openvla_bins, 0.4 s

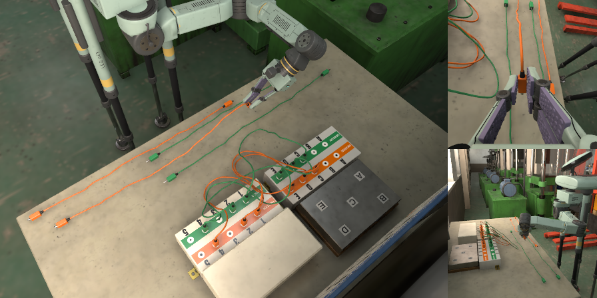R 92 -153 1136, -65 59 48, -55 -80 25, 13. Base. Camera 1009, 1 -52 -86

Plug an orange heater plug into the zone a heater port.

142 127 113 107 75 133 1 128 128 128
